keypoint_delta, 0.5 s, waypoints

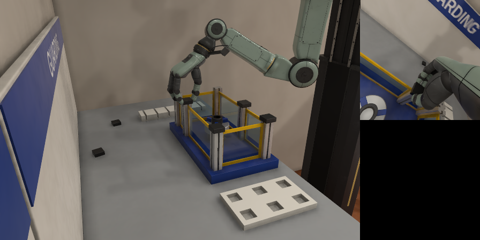R 10 351 983, -1 100 0, -94 -1 -35, 31, tips 20 29 149, 27 79 150, 5 79 150, -16 73 145. Base. Camera 532, -1 41 91, 100 4 0

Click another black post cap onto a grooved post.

R500503500485501495513501505t502520495i499489497m500492497 B500500500
